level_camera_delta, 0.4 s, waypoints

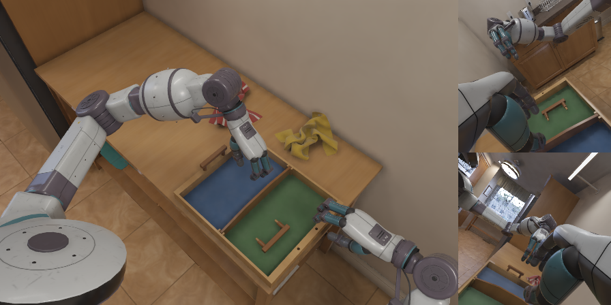R 232 840 383, -45 77 45, -55 -64 54, 40, tips 21 28 153, 30 88 155, 6 88 155. L 45 885 589, 2 100 -2, -70 3 72, 39, tips 21 -28 153, 30 -87 155, 6 -88 154. Base. Camera 1114, -1 81 59, 100 1 0

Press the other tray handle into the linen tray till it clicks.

R500500499499500499501t500500500i500500500m500500500 L542547459499499500490t500495499i500503500m500502500 B500500500
